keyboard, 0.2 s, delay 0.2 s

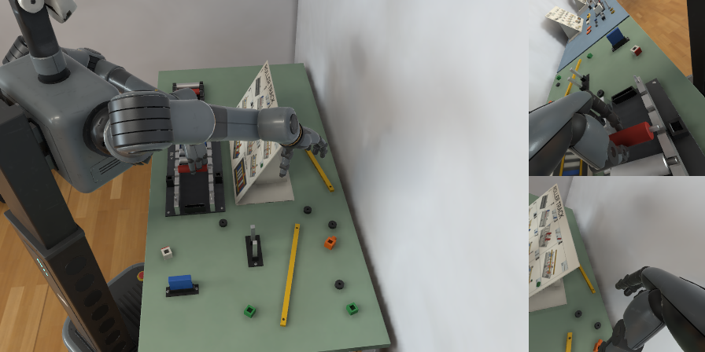R 95 839 857, 0 100 0, 67 0 74, 96, tips 17 -13 122, 29 106 123, 6 107 125, -18 107 121. L -218 1070 1058, -2 99 14, -37 -14 92, 9, tips 16 -28 123, 25 -63 124, 6 -45 64, -14 -43 57. Base. Camera 1932, 1 72 69, 100 -1 0

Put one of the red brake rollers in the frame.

L> f1 x9
